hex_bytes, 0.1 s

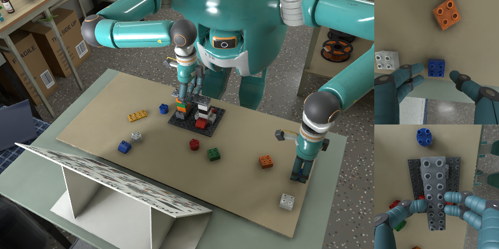R -41 685 727, 2 100 1, 44 -1 90, 25, tips 0 -23 129, 12 19 130, -12 19 131. L 250 732 470, 0 100 0, 38 0 92, 43, tips 0 31 145, 12 -30 147, -12 -29 147. Base. Camera 784, -6 75 66, 100 8 0

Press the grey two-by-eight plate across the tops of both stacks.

800800800800800800C498007E680180081980280080D800800800800800800800A7D800800800800800800800800800800800800
